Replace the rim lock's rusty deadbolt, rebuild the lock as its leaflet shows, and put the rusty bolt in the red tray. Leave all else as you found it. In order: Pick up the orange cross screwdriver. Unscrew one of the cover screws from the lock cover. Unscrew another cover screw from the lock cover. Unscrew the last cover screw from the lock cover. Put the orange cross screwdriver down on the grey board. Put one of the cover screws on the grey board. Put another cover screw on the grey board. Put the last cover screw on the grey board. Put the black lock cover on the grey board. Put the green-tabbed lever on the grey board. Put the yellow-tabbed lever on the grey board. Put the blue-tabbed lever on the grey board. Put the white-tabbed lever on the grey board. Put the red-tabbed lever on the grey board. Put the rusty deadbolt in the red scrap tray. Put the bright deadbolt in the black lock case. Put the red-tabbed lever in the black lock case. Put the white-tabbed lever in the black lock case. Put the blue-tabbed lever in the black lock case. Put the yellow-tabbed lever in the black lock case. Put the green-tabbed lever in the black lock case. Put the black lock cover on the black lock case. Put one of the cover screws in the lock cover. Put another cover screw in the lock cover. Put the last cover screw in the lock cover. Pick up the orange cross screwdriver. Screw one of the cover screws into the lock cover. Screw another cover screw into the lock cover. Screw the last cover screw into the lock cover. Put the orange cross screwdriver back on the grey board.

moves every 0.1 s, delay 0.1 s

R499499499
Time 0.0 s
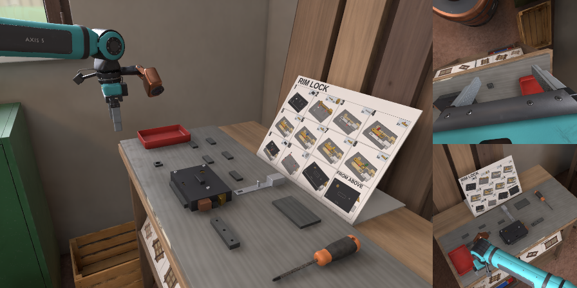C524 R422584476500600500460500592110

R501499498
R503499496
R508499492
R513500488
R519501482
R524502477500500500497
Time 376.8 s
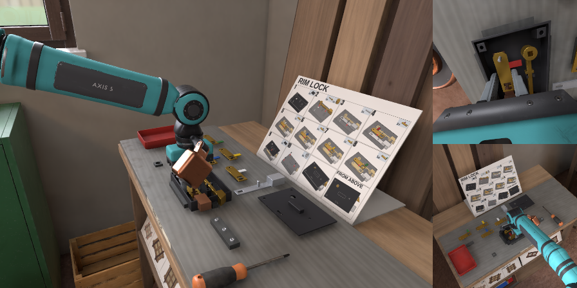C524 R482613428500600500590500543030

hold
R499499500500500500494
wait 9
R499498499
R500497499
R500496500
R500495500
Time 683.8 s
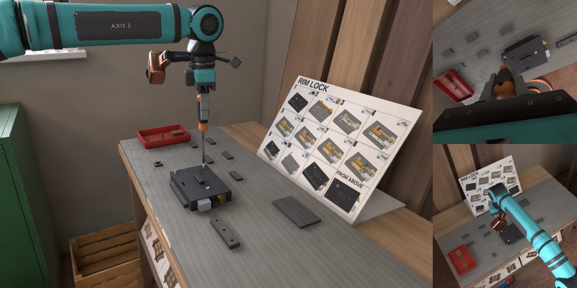C524 R490569450500600500520500402033

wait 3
R499498499500499500500
hold
R499500499
R499501499
R499503499
R499503499
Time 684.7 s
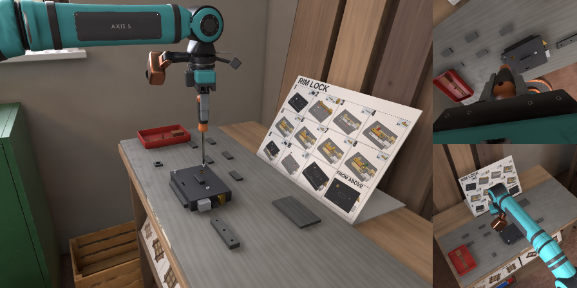C524 R490569450500600500521500402033

R499503499
R499502498500501500500
R498501498500504500500
R500501500499509501500
R500501500499518501500
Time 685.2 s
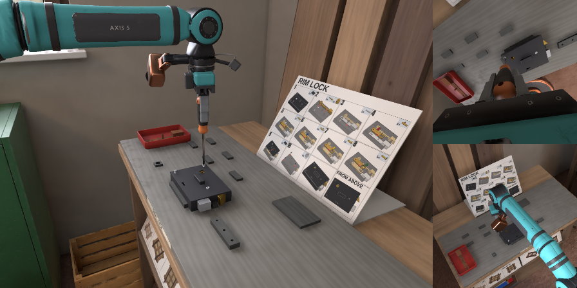C524 R490570450501600501518501402033

R499501500499527501500
R498501499500536500500
R499501499500543500500
R500501499500547501500
R499501499500548501500
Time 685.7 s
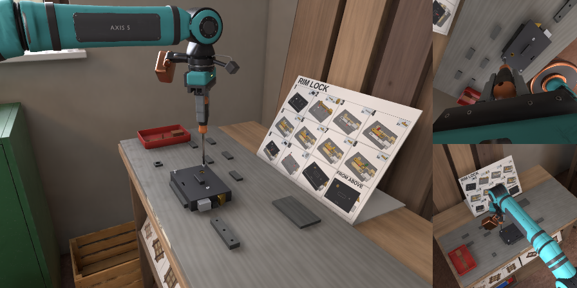C524 R490570450500600500470500405033

R498501499500548500500
R496501499500548499500
R498501499500549500500
R497501499500549500500
R499501499500548501500
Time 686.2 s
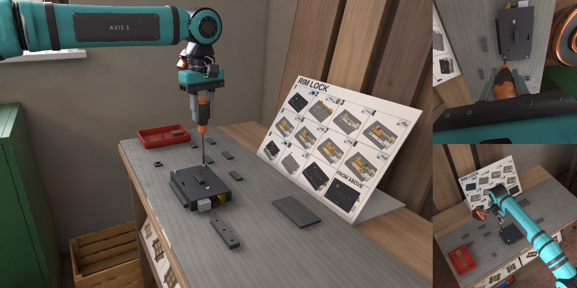C524 R490570450500600500414500450033

R497501500500548500500
R499500500500548501500
R497500500500549500500
R499500501500548501500
R497500501500548500500
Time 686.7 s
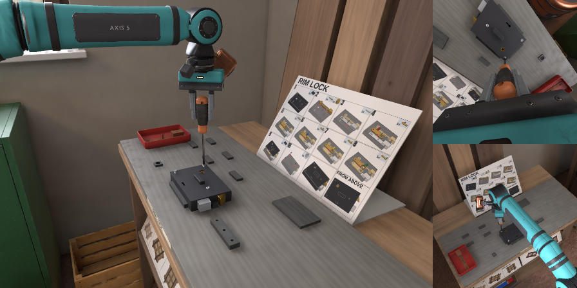C524 R489570450500600500402500521033

R498500501500548501500
R497500501500548500500
R499500502500548501500
R500501502500548501500
R500501500501548501500
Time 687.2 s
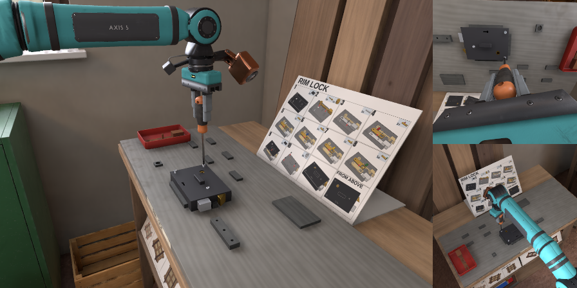C524 R489570450500600500441500581033

R499501500501548500500
R499501500501548500500
R499501502500549500500
R499501502500549500500
R500501502500548500500
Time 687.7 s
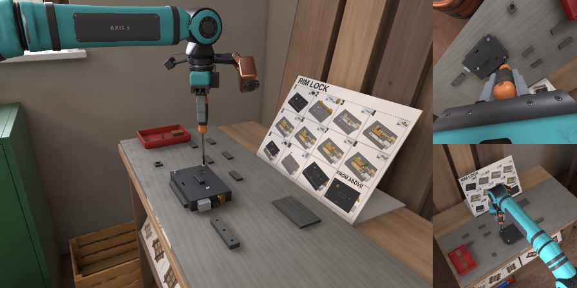C524 R489570450500600500512500599033

R500501500501548500500
R501501500501548501500
R499501500501548500500
R499501501500547500500
R499501501500544500500
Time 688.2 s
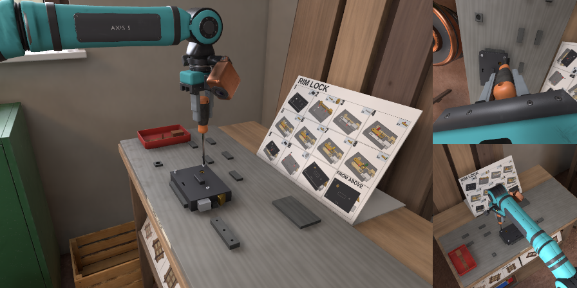C524 R490570450501600500575500566033

R501501501500539501500
R501501499501530501500
R499501499501521500500
R499501499501511500500
hold
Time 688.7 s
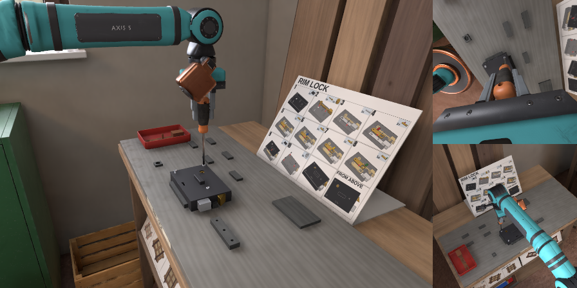C524 R490570450501600500597499522033

hold
hold
R499501501500500500500
hold
hold
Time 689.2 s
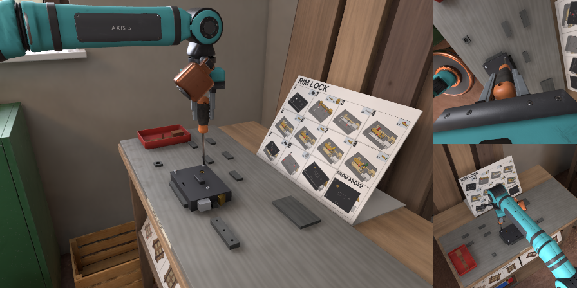C524 R490570450500600500598500520033

R499501500
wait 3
R499498500
R499496500
R499494500
R499492500501499500500
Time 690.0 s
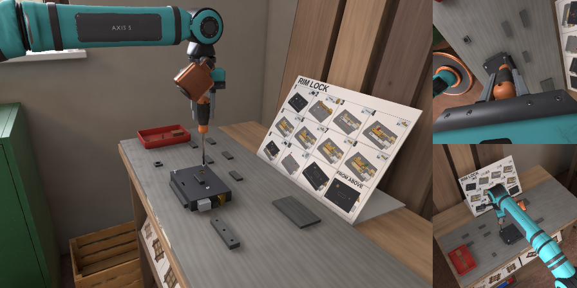C524 R490570451500600499598500520033

R499494499501495500500
R499496500500488500500
R499498499500475500500
R499499500500463500500
R499499500500450500500
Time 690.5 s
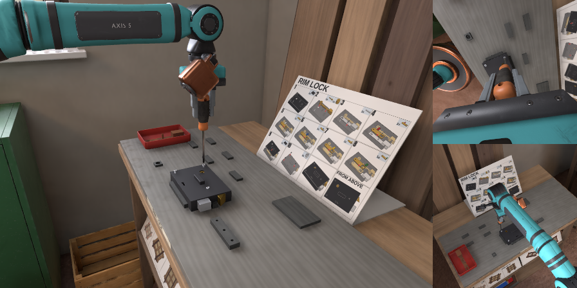C524 R490568451500600500594500534033

R497499500500443499500
R497498500500438499500
R497498500500437499500
R498499499500436499500
R500499498501437500500
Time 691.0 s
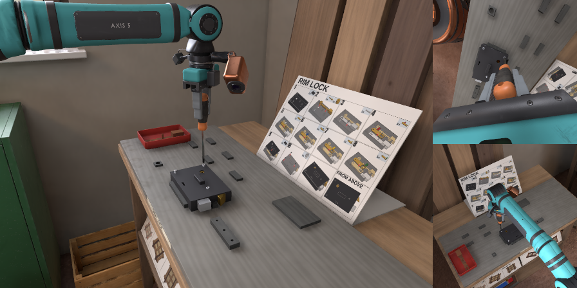C524 R489568451500600500536500593033

R499498498501436500500
R499498498501436500500
R498498499500436500500
R499498499500437500500
R499498499500437500500
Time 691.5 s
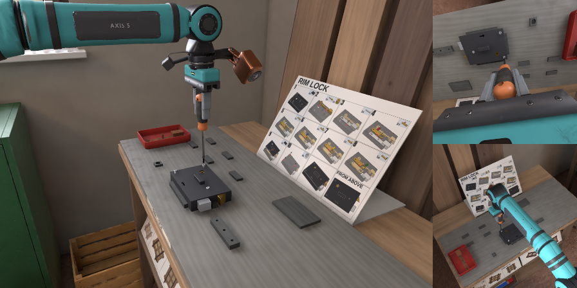C524 R489569451500600500442500582033

R500498497501436500500
R499498496501436500500
R499498498500436500500
R500499499500436500500
R500499499500436500500
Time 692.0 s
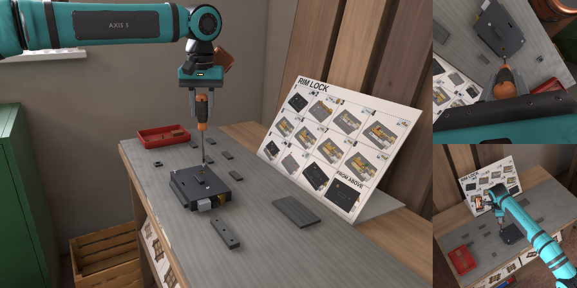C524 R489568450500600500400500497033

R500499498500436500500
R500498499500436500500
R500498501499436500500
R500499501499438500500
R500499500499442500500
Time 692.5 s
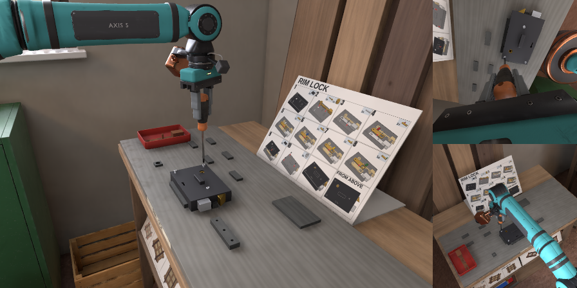C524 R490568450501600500447501415033

R501499499500449501500
R501498499500462501500
R500499499500475500500
R499498500499487500500
hold
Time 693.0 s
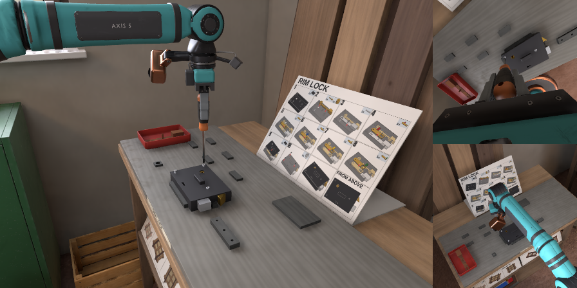C524 R490569450500600500515500401033

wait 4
R499499500
hold
hold
hold
R499500499
R499501499
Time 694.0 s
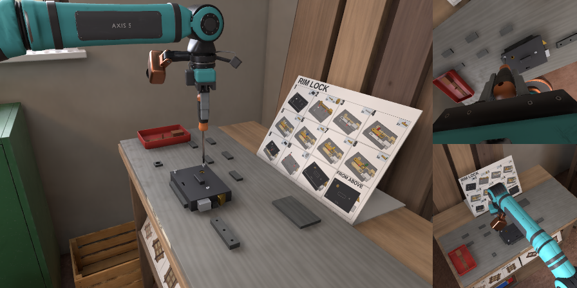C524 R490568450500600499520499402033

R499503499
R499504500
R499504500
R499503500
R499501498501503500500
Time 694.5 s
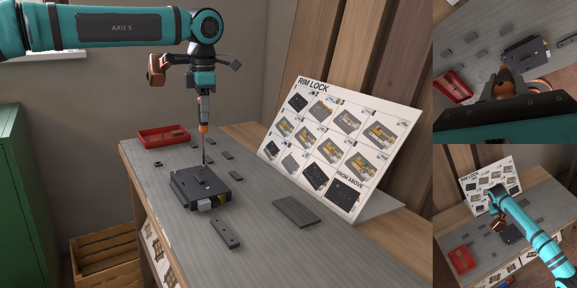C524 R490570450500600499520499402033

R499501499501509500500
R499501500500519500500
R498501500500528500500
R498501500500537500500
R498501498501543500500
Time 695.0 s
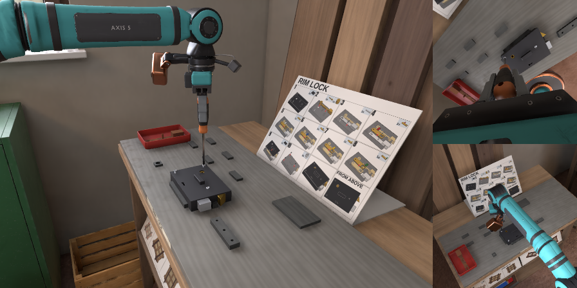C524 R490570450501600499495499400033

R499501498501547501500
R499501498501548501500
R499501500500548501500
R497501500500548500500
R497501500500549500500
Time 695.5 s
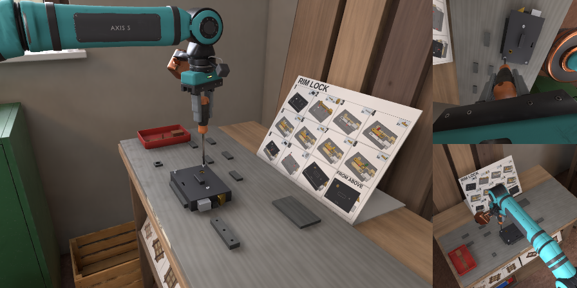C524 R490570450500600500431500427033

R497501499501549500500
R499501499501548501500
R499501501500548501500
R499501501500548501500
R497501501500549500500
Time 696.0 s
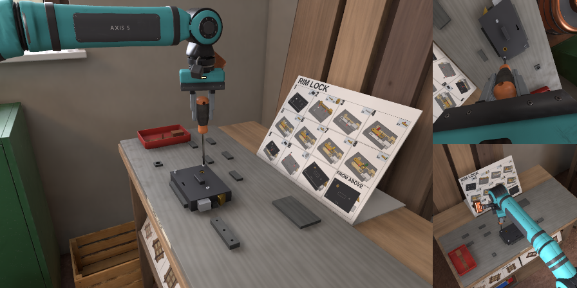C524 R490570450500600500400500493033

R498501500501548500500
R498501500501548500500
R499502500501548501500
R499502502500549501500
R498502502500549500500
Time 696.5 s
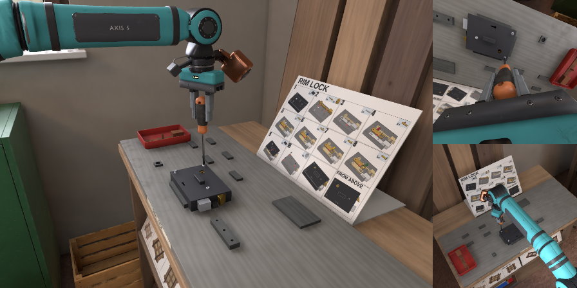C524 R489570450500600500421500562033

R498502502500548500500
R498502501501548500500
R500502501501548501500
R500502501501548501500
R500501501501548501500
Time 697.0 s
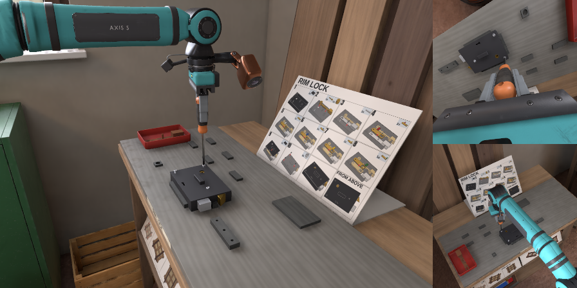C524 R489570450500600500483500599033

R499501501501548500500
R499502502500548500500
R500502502500549500500
R500502500501549500500
R500502500501548500500
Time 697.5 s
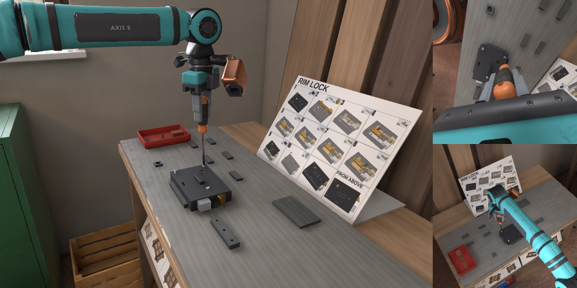C524 R490570451501600499554500584033

R500501500501547500500
R500501501500544500500
R500501500501539500500
R500501500501529500500
R499501500501519500500
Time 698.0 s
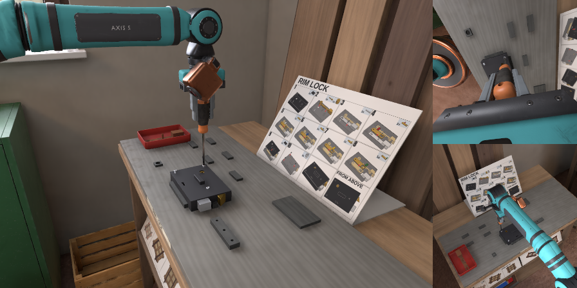C524 R490570451501600499594500533033

R499501500501510500500
hold
hold
hold
hold
hold
